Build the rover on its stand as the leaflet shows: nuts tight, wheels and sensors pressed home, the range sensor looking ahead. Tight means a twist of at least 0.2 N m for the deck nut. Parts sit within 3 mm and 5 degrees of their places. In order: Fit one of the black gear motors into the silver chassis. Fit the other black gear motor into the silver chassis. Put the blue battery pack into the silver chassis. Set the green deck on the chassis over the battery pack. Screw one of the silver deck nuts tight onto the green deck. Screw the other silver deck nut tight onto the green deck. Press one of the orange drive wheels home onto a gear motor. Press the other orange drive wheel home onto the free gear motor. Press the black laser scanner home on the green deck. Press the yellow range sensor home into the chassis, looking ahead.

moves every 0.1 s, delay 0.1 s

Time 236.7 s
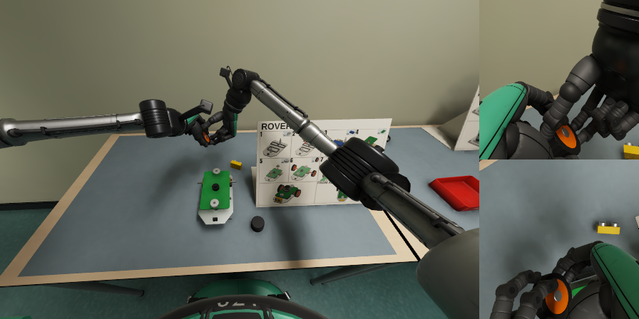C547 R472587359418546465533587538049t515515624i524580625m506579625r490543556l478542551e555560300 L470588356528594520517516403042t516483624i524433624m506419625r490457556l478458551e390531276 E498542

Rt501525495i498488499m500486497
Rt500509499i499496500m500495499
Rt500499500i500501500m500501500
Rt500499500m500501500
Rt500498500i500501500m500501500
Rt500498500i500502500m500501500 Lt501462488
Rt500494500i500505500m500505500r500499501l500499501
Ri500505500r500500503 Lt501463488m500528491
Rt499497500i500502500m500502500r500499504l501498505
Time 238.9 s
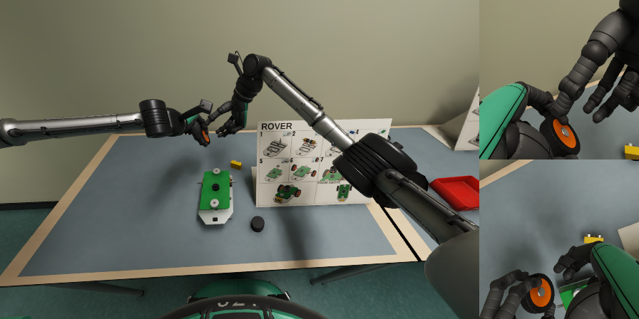C547 R482577360421552468535581547066t515506624i524587626m506587625r490540566l479539559e562558300 L470588357528594520517516403042t515482624i524433624m505418626r490457556l478458551e390531276 E498542

R527454507528490489500 L508500493501501503500t500463488
R526459507528489488500e527479499 L516502486501501506500
R526465506528487487500 L526504478501502510500
R527470507527486486500 L534505473502502512500e523495522
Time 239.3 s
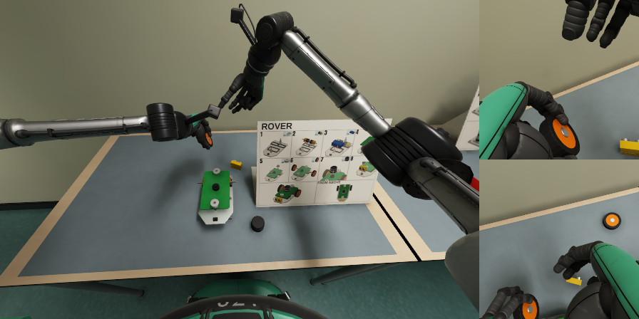C547 R494560364435574483537550578066t515506624i524587626m506587625r490540566l479539559e573550301 L474589353523595521515517403042t514482624i523433624m505418626r490457556l478458551e392531278 E498542

R527474507526485486500 L538509471502503513500e533495527
R526477507525485485500 L538513471502503513500
R526481506524484484500 L536519473502502513500
R526485506523484482500 L535523475502502511500
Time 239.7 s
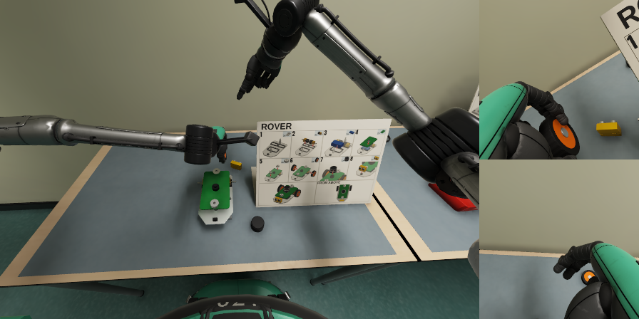C547 R505550367454589502524510597066t515506624i524587626m506587625r490540566l479539559e582544299 L488593341506597523508523403042t514482624i523433624m505418626r490457556l478458551e403530288 E498542

R526490506522484481500 L533527478501502510500e545511522
R525494506520483481500 L531528480501502509500e545511518
R524500506518483481500 L525524484501501508500
R523504506516485481500 L519517488501501505500
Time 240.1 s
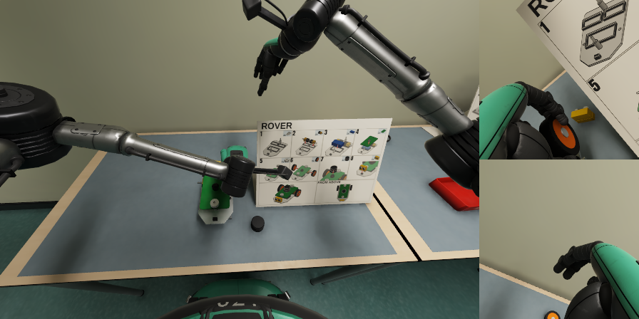C548 R517547371477595522498477597066t515506624i524587626m506587625r490540566l479539559e592542294 L501604332493597525502525403042t514482624i523433624m505418626r490457556l478458551e421534297 E498542

R518506504512488484500 L510510493500501503500
R512504503508492489500
R505502502505496494500
hold
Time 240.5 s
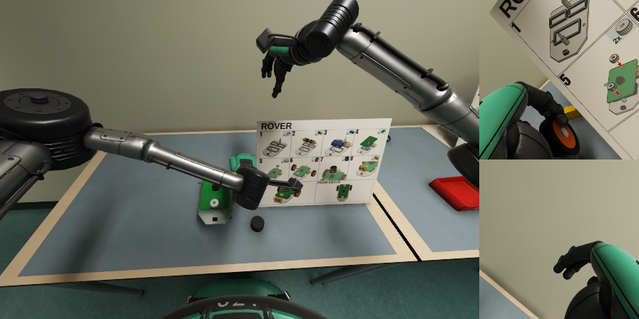C547 R524549373492594534478465591066t515506624i524587626m506587625r490540566l479539559e599543289 L505607330489596526500526403042t514482624i523433624m505418626r490457556l478458551e429537299 E498542

R500500500
hold
hold
hold
L498512501500499500500
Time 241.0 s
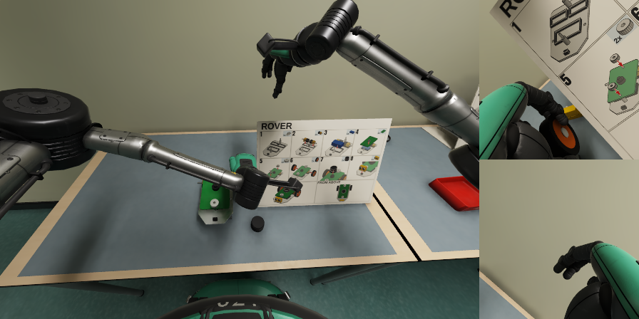C547 R524549373493593535477464590066t515506624i524587626m506587625r490540566l479539559e599543289 L505607330489596526500526403042t514482624i523433624m505418626r490457556l478458551e429537299 E498542

L497524503500498500500t503463488i498504499m501529490
L495528503
L495522504e501509499
L496513503e500503500
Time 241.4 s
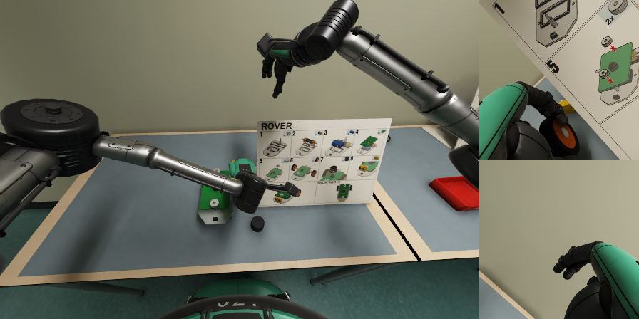C547 R524549373493593535477464591066t515506624i524587626m506587625r490540566l479539559e599543289 L504615331489596525501526403042t514482624i523433624m506418626r490457556l478458551e430542299 E498542

Lt502470492i499500500m500525492
Lt502475494i499498501m500523493
hold
hold
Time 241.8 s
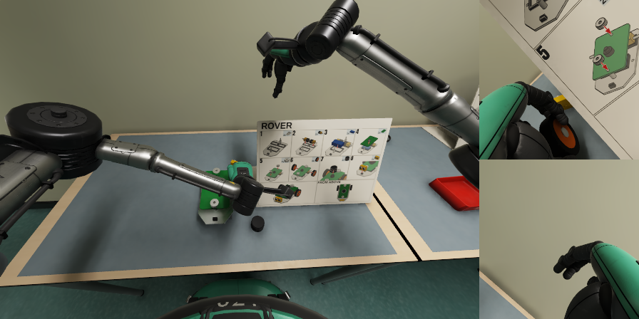C548 R524549373493593535477464591066t515506624i524587626m506587625r490540566l479539559e599543289 L503618332489596525501526403043t514482624i524432624m506417626r490457556l478458551e430542299 E498542

hold
L497500500500500498500t501473493i498501499m500525492
L495500500t501469491i498503499m500526491
L493500500500499498500t502465489i498505499m500528490
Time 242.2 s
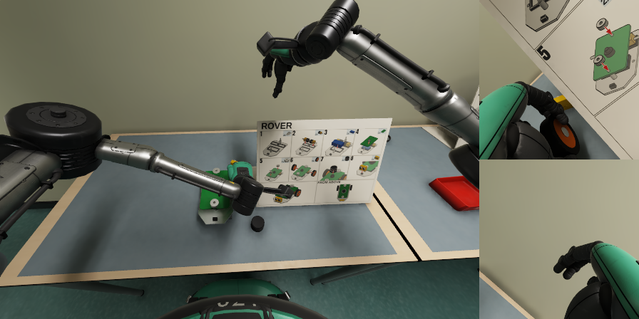C548 R524549373493593535477464591066t515506624i524587626m506587625r490540566l479539559e599543289 L502618332490596525502526403043t515482624i524432625m506417626r490457556l478458551e429542299 E498542

L494499499t502463488m500529490
L496500499500500500500
L498500500
hold
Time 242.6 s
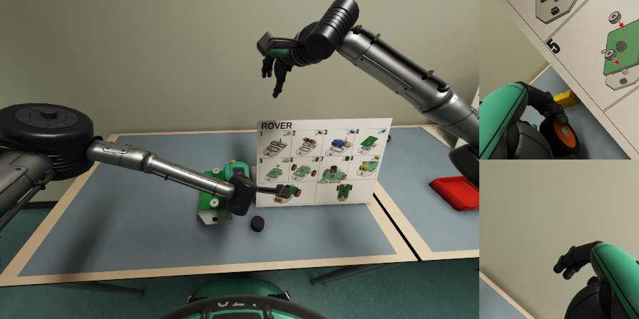C548 R524549373493593535477464591066t515506624i524587626m506587625r490540566l479539559e599543289 L500618332491596525503526403042t515482624i523432625m505418625r490457556l478458551e427542298 E498542

hold
hold
hold
L496499499
L493499499
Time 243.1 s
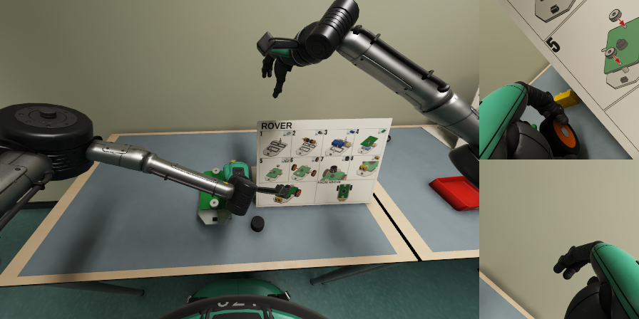C548 R524549373493593535477464591066t515506624i524587626m506587625r490540566l479539559e599543289 L500618332491596525502526403042t515482624i523432625m505418625r490457556l478458551e426542298 E498542

hold
hold
hold
hold
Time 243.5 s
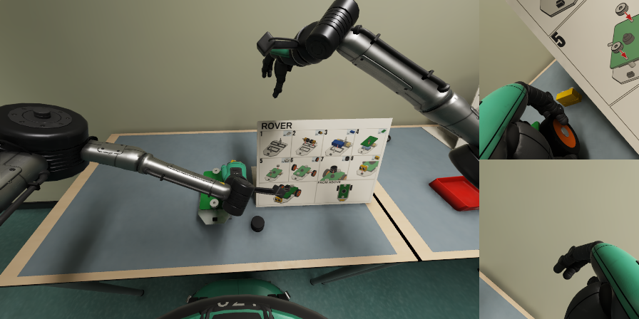C548 R524549373493593535477464591066t515506624i524587626m506587625r490540566l479539559e599543289 L498618332491596525502526403042t515482624i523432625m505418625r490457556l478458551e425542298 E498542

hold
hold
L499498500
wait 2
L497498499
L494498499
L493499499
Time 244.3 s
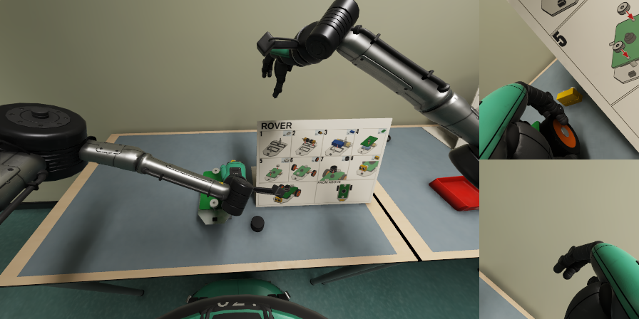C548 R524549373493593535477464591066t515506624i524587626m506587625r490540566l479539559e599543289 L497618332491596525502526403042t515482624i523432625m505418625r490457556l478458551e424542297 E498542

L493499499
L493499499
hold
Lt499464488m501529489
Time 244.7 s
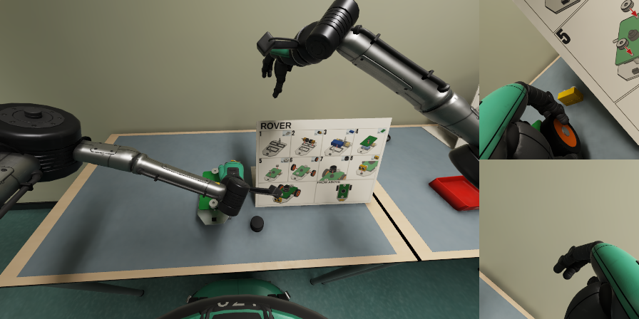C548 R524549373493593535477464591066t515506624i524587626m506587625r490540566l479539559e599543289 L496618331492596525502526403042t516482624i524432625m506417625r490457556l478458551e422542297 E498542

hold
hold
L491499499
L488499499
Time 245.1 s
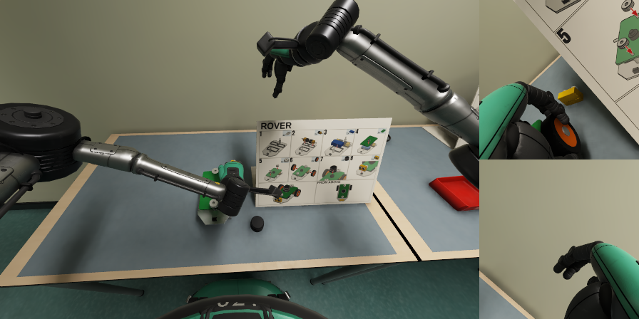C548 R524549373493593535477464591066t515506624i524587626m506587625r490540566l479539559e599543289 L496618331492596525501526403042t516482624i525432625m508417625r490457556l478458551e422542297 E498542

Lt502464488i497511496m498525493e495494499
hold
hold
hold
